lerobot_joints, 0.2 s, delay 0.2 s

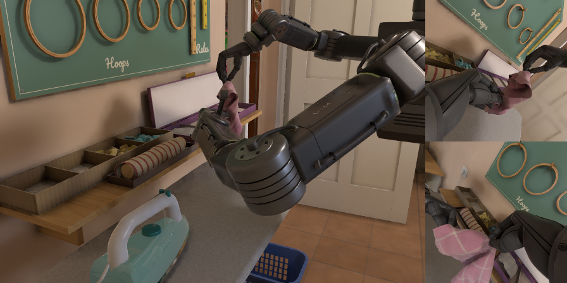R joints 89 38 -75 112 62 -65 50, 537 -27 1215, 14 18 -97, 86 47 21, 0, tips 12 33 104, 19 42 105, 3 41 105, -11 38 102, -24 40 92. L joints 43 55 -59 111 127 -14 21, 496 56 1134, -16 -98 -14, -99 16 0, 0, tips 12 -37 105, 20 -43 106, 4 -41 106, -11 -38 103, -23 -40 92. Torso joints 834. Base. Camera 37 911 1366, 48 -82 -30, -87 -50 0
{"right_j1.pos": 88.6, "right_j2.pos": 38.5, "right_j3.pos": -75.1, "right_j4.pos": 112.1, "right_j5.pos": 62.0, "right_j6.pos": -65.3, "right_j7.pos": 49.7, "right_grip.pos": 0, "right_thumb_x.pos": 12.1, "right_thumb_y.pos": 33.3, "right_thumb_z.pos": 104.1, "right_index_x.pos": 18.8, "right_index_y.pos": 42.0, "right_index_z.pos": 105.3, "right_middle_x.pos": 3.0, "right_middle_y.pos": 41.1, "right_middle_z.pos": 105.2, "right_ring_x.pos": -10.7, "right_ring_y.pos": 37.9, "right_ring_z.pos": 102.0, "right_little_x.pos": -23.7, "right_little_y.pos": 40.1, "right_little_z.pos": 91.9, "left_j1.pos": 43.1, "left_j2.pos": 54.8, "left_j3.pos": -59.2, "left_j4.pos": 110.9, "left_j5.pos": 126.6, "left_j6.pos": -14.4, "left_j7.pos": 20.6, "left_grip.pos": 0, "left_thumb_x.pos": 12.5, "left_thumb_y.pos": -37.3, "left_thumb_z.pos": 105.2, "left_index_x.pos": 19.6, "left_index_y.pos": -43.2, "left_index_z.pos": 105.9, "left_middle_x.pos": 3.8, "left_middle_y.pos": -40.8, "left_middle_z.pos": 105.8, "left_ring_x.pos": -11.0, "left_ring_y.pos": -38.2, "left_ring_z.pos": 102.5, "left_little_x.pos": -23.4, "left_little_y.pos": -40.2, "left_little_z.pos": 92.1, "t1.pos": 834.4, "forward.pos": 0.0, "left.pos": 0.0, "turn_left.pos": 0.0}

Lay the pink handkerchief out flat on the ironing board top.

{"right_j1.pos": 86.2, "right_j2.pos": 40.8, "right_j3.pos": -74.6, "right_j4.pos": 111.6, "right_j5.pos": 64.4, "right_j6.pos": -63.3, "right_j7.pos": 49.3, "right_grip.pos": 1, "right_thumb_x.pos": 14.3, "right_thumb_y.pos": 48.2, "right_thumb_z.pos": 98.1, "right_index_x.pos": 17.0, "right_index_y.pos": 33.4, "right_index_z.pos": 101.5, "right_middle_x.pos": 3.6, "right_middle_y.pos": 36.8, "right_middle_z.pos": 103.1, "right_ring_x.pos": -10.6, "right_ring_y.pos": 38.0, "right_ring_z.pos": 101.7, "right_little_x.pos": -23.6, "right_little_y.pos": 40.0, "right_little_z.pos": 91.9, "left_j1.pos": 73.9, "left_j2.pos": 63.7, "left_j3.pos": -83.4, "left_j4.pos": 115.1, "left_j5.pos": 109.0, "left_j6.pos": -17.7, "left_j7.pos": 43.8, "left_grip.pos": 0, "left_thumb_x.pos": 15.1, "left_thumb_y.pos": -62.9, "left_thumb_z.pos": 93.9, "left_index_x.pos": 15.8, "left_index_y.pos": -27.7, "left_index_z.pos": 98.9, "left_middle_x.pos": 4.2, "left_middle_y.pos": -34.1, "left_middle_z.pos": 102.5, "left_ring_x.pos": -11.0, "left_ring_y.pos": -39.0, "left_ring_z.pos": 102.5, "left_little_x.pos": -23.3, "left_little_y.pos": -40.6, "left_little_z.pos": 92.1, "t1.pos": 833.1, "forward.pos": 0.0, "left.pos": 0.0, "turn_left.pos": 0.0}
